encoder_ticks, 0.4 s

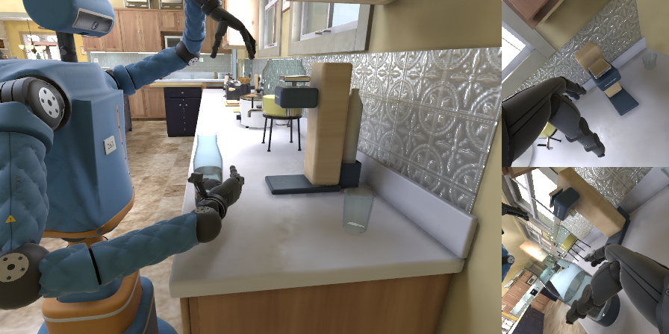R joints 17 49 -26 106 137 -46 3, 420 -142 1017, -38 93 1, 93 38 0, 96, tips 17 -13 122, 29 106 123, 6 107 125, -18 107 121. L joints 115 21 -58 92 73 -115 63, 493 94 1330, 0 0 -100, -100 0 0, 96, tips 17 13 122, 29 -106 123, 6 -107 125, -18 -107 121. Torso joints 375. Camera 416 -889 1309, 13 93 -34, 99 -13 1
2237,2606,1749,3255,3607,1526,2085,96,17,-13,122,29,106,123,6,107,125,-18,107,121,3353,2284,1387,3091,2882,736,2762,96,17,13,122,29,-106,123,6,-107,125,-18,-107,121,375

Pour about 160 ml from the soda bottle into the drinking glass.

2231,2579,1695,3318,3540,1612,2117,96,17,-13,122,29,106,124,6,107,125,-18,107,121,3352,2284,1387,3091,2882,737,2762,96,17,13,122,29,-106,123,6,-107,125,-18,-107,121,375
